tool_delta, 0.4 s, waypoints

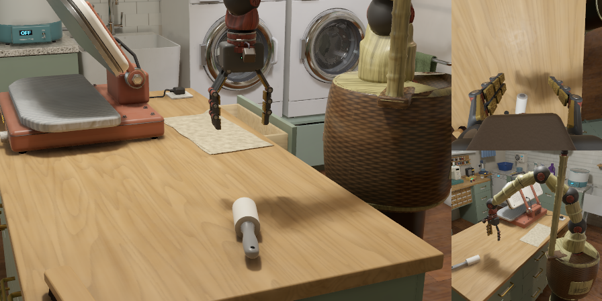R 36 423 1491, 0 100 1, 98 0 22, 102. Camera 1505, 0 32 95, 100 0 0

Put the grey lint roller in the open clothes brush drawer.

R401476512500499512497
